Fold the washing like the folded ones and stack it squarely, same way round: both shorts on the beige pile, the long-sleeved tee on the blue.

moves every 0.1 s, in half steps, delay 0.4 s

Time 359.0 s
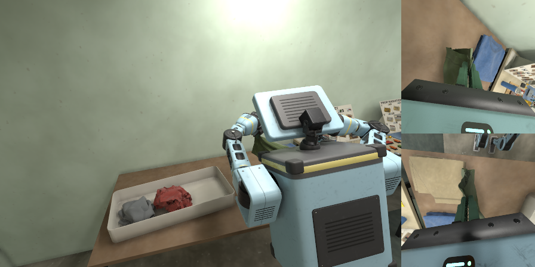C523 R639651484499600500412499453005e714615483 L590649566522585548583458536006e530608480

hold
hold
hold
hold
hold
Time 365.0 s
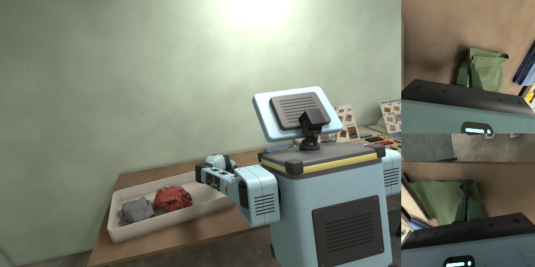C523 R584717465539590519417543465005e625646494 L542716551539585536582451529006e491645465

R496498500500500500516 L494498500
R493498499 L494498500
R493498499500500500510 L493496499500500500511
R496498500 L495498498
R494494500501500502505 L492494497500500500504
R487476499497498508500 L482476488
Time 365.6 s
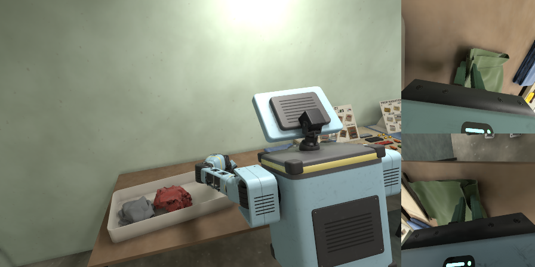C523 R583717465538590519417543465021e625646493 L541716551539585536582451529020e490645465

R479456496493496514505 L470456480500500500505
R474446495490496517500 L464444476
R478448498489494515505 L468448474500498500506
R500458511490488513500e532472520 L480454478496488500500e471462481
R522468523491480510506 L495466478487476501506
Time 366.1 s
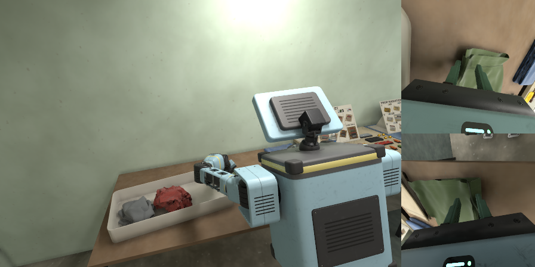C523 R581713464535592518415539464041e626644494 L539712550538585536582451529040e486642463

R533472530491476510500 L502472478484470502500
R535474529492476507506 L501474476484470504506
R535472529492476507500 L501472476486470503500
R535472529492474507505 L502470478486470502505
R537472528492474507500 L502472478484470502500
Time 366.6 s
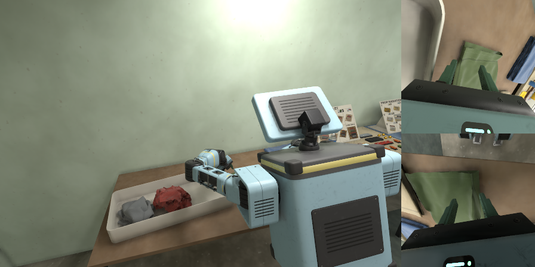C523 R580701467521597512416525451052e636637500 L533700543533587535578453541052e479633459

R537472528492476507506 L502472478484470502506
R537472528492476507500 L503474475486470503500
R535472527490476508506 L500472474486470503506e506468504
R535472527490476508500 L503472475484470502500
R535470529492476507506 L504470477484470502506
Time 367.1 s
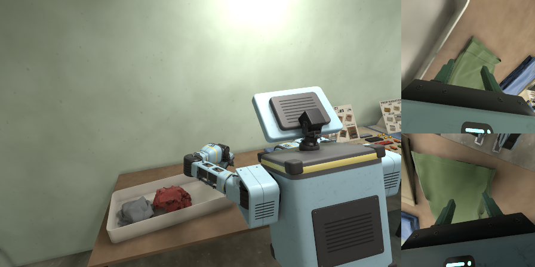C523 R590694474511599509429514431068e655632503 L534692537522593531564463567068e478626459

R537472528492476507500 L503476475484470502500
R534470531492476507504 L500472474486470502504
R533476539495472504500 L507474469488470503500
R531482546498468501504 L514476464490470502504
R531484550500466500500 L517478463491470499500
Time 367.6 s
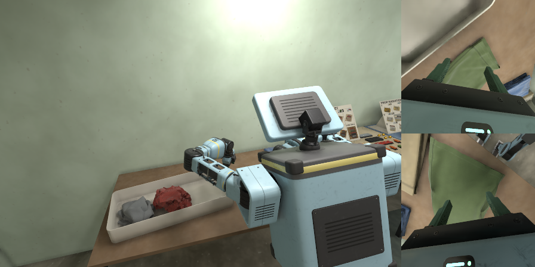C523 R600686482502600503446503416081e674628502 L534685530511597523542475587081e480619460

R529484551500466500505 L516476464491470499504e501476497
R531482550502466499500 L516476465492470501500
R533482549502466499504 L518476465492470501505
R533482549499466498500 L518476465491470499500
R531484550499464498504 L517476463491470499504
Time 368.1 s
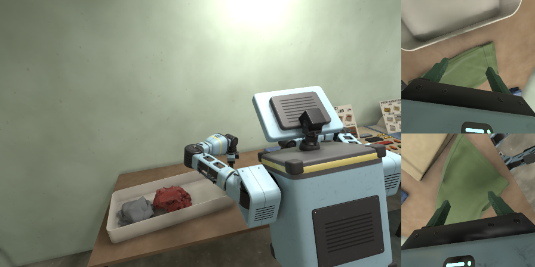C523 R609680493499600499471499404093e687626499 L537678522506599515516484597093e480614459

R529486551500464500500e524486490 L517476463491470499500
R532486552500466500505 L517476463492470501504
R534482551502466499500 L518476460492470501500
R533482549502466499504 L518476460491470499505e503478497
R531482550500466500500 L517478461491470499500
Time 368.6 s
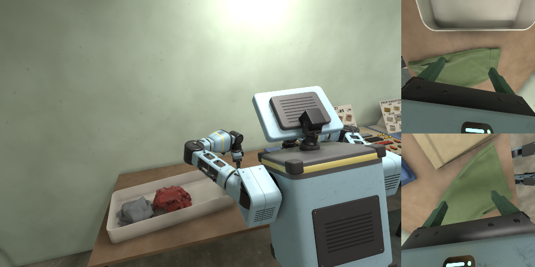C523 R617676506499600499504499400102e694623496 L541672512502600509488491599102e481609459

R529484546500468500500 L514482464494472500500
R518490529500480500500 L509486479496482500500
hold
L500500500
hold
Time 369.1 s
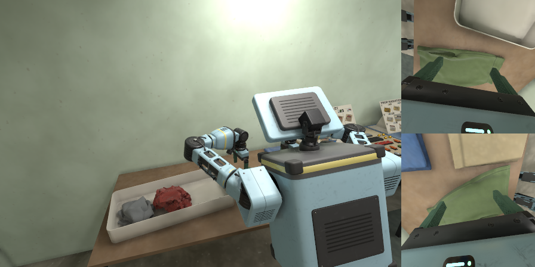C523 R626671520500600499535499406110e699622494 L546666501500600502461498592110e482604458

hold
hold
R489528494500502504495 L522532500501504497495
R478554489499502507490 L543564500502506495490
R476568488497502508500 L552578501503506492500e525536529
